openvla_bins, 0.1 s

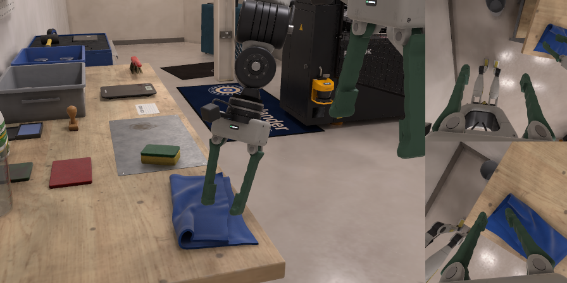R 19 111 799, -23 97 7, -83 -23 50, 45. L 190 -19 512, 1 93 37, -27 -36 89, 124. Camera 490, -1 -93 -37

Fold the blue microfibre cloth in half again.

128 133 123 128 132 131 93 128 128 128 128 128 128 255
